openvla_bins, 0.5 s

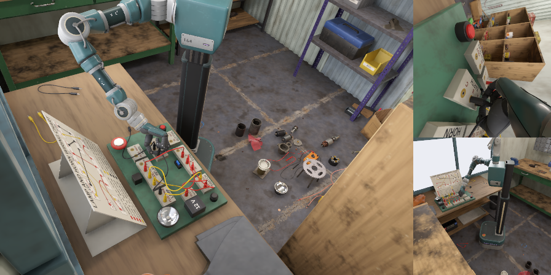R -184 72 1201, 11 99 8, 95 -13 29, 0, tips 16 35 105, 19 55 108, 6 45 63, -10 43 56, -22 42 51. Base. Camera 1791, 14 -66 -74

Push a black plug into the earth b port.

129 125 124 128 128 128 1 128 128 128 128 128 128 128 128 128 128 128 128 128 128 128 128 128 128
